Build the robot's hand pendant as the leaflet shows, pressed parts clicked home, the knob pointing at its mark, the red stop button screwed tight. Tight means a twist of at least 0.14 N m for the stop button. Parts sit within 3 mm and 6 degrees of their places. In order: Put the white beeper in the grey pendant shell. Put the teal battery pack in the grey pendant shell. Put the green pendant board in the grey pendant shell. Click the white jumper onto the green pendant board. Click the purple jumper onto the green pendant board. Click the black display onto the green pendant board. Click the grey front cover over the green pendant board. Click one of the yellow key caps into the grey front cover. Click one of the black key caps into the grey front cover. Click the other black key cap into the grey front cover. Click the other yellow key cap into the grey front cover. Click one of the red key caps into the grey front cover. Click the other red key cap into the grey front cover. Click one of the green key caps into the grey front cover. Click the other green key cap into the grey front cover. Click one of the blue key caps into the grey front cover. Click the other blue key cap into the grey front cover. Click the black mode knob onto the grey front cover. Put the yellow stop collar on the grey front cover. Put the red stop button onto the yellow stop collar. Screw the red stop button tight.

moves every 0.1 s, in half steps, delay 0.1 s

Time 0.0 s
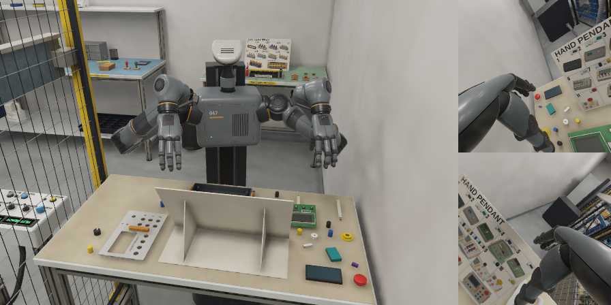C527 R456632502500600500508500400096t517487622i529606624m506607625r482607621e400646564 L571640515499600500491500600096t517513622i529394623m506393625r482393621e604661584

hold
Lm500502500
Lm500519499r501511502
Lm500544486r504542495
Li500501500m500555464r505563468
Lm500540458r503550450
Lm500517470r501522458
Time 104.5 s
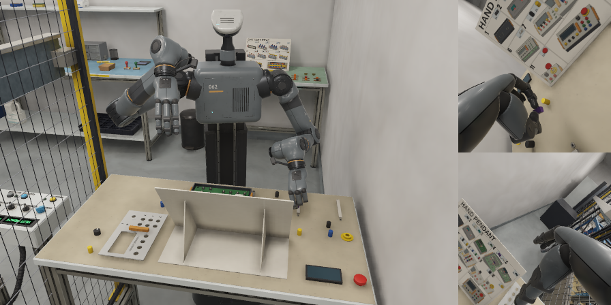C527 R456603502500600500508500400096t517487622i529606623m506607625r482607621e400618564 L560696523524596489519507598000t516467608i524447609m506455564r487458557e589674631

L425504546502492501500
L427504547502492501500
L426502549501492498500
L428502549501492498500
L430502550502492501500e466512507
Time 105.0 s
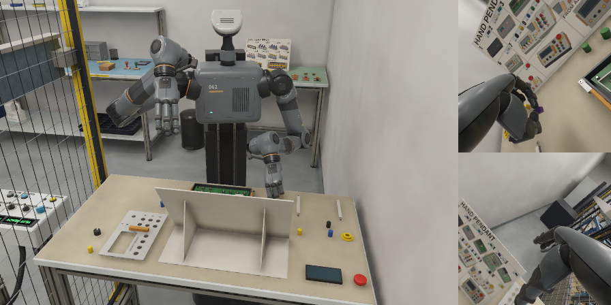C527 R456603502500600500508500400096t517487622i529606623m506607625r482607621e400618564 L540696536525596490511507599000t516467608i524447609m506455564r487458557e578679635

L428502549502492501500
L428500549500492500500
L429500547500492500500
L432502546502492501500
L432504546502494501500
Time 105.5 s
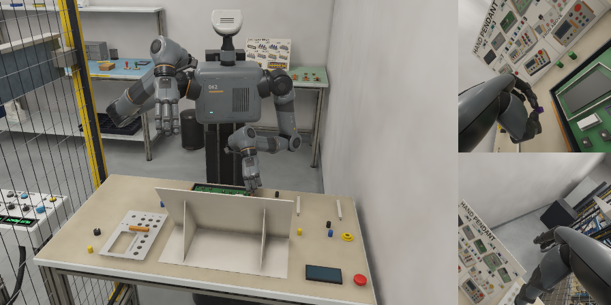C527 R456603502500600500508500400096t517487622i529606623m506607625r482607621e400618564 L520696549526596492503507600000t516467608i524447609m506455564r487458557e568682637

L435512544500494500500
L440522537500494500500
L448534530e477502503
L457542523502498501500
L474536515
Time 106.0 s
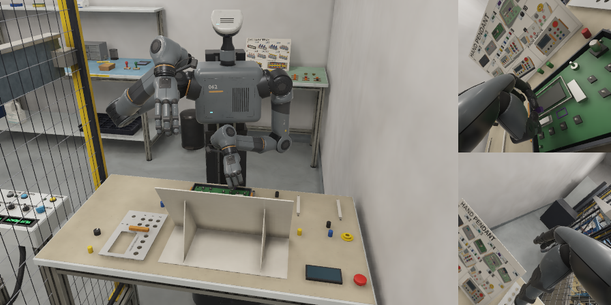C527 R456603502500600500508500400096t517487622i529606623m506607625r482607621e400618564 L503701560526596494498507600000t516467608i524447609m506455564r487458557e558684639

L485522509
L494512504
hold
Lt503495497i500504497r500499499
hold
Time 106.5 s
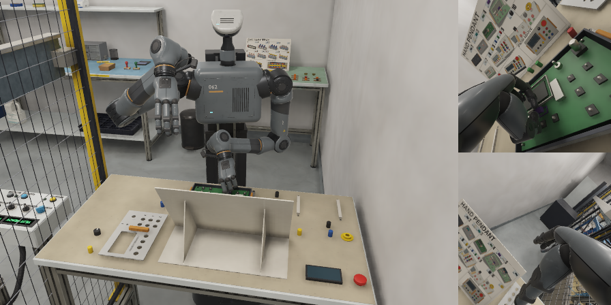C527 R456603502500600500508500400096t517487622i529606623m506607625r482607621e400618564 L499707562526596495497506600000t516467608i524447609m506455564r487458557e557684640

hold
hold
L501502498
L501504498500496500500
L499506497
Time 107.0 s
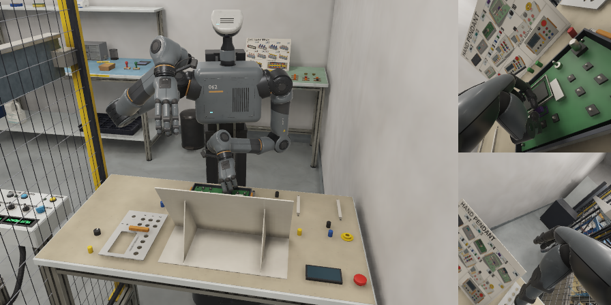C527 R456603502500600500508500400096t517487622i529606623m506607625r482607621e400618564 L499707562526596495497506600000t517467608i524447608m506455564r486457556e557684639

L499506497500496500500
L501506498500496500500
L503504499500496500500
L502504501
hold
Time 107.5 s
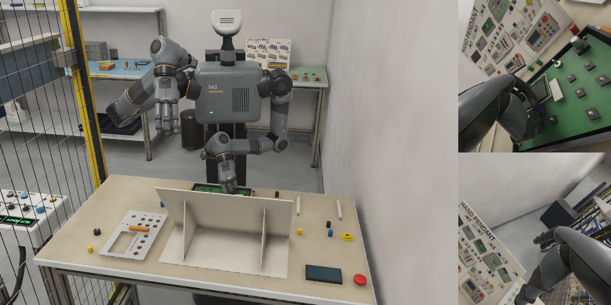C527 R456603502500600500508500400096t517487622i529606623m506607625r482607621e400618564 L499708562526596496493506600000t517467608i524447608m506455564r486457556e555684639

hold
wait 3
L502502501
L500504500
L500504500
L499504502
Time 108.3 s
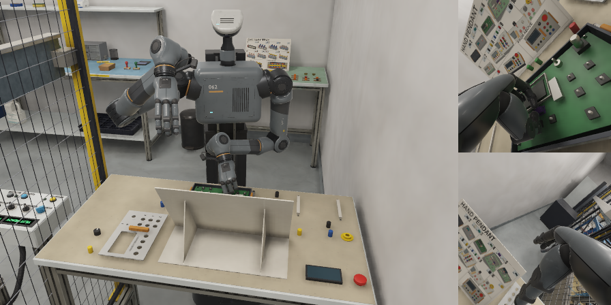C527 R456603502500600500508500400096t517487622i529606623m506607625r482607621e400618564 L500709562526596496493506600000t517467608i524447608m506455564r486457556e556684640

hold
hold
hold
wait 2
Lt501496499i500503499
Lt500499500i500501500
